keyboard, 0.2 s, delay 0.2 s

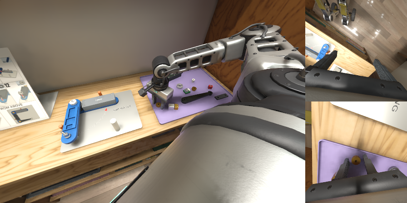R 29 416 331, 0 100 0, -76 0 65, 41. L -404 81 -92, 0 100 0, -74 0 -67, 110. Base. Head -42 50. Camera 434, 0 77 64, 100 0 0

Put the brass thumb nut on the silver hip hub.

R> x40
